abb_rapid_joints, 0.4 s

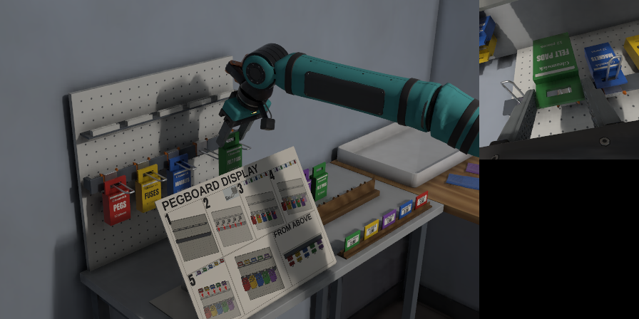R joints -21 3 83 -7 64 13, 757 243 1115, 49 8 -87, -16 99 0, 54. Camera -416 1041 1672, 75 -53 -40, -57 -82 0
MoveAbsJ [-21.0,3.5,82.7,-6.6,64.4,13.4], vmax, fine, tool0;
g_MoveTo 53.6;

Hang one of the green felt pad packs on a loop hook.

MoveAbsJ [-21.1,3.0,87.8,-7.5,58.8,14.2], vmax, fine, tool0;
g_MoveTo 45.9;
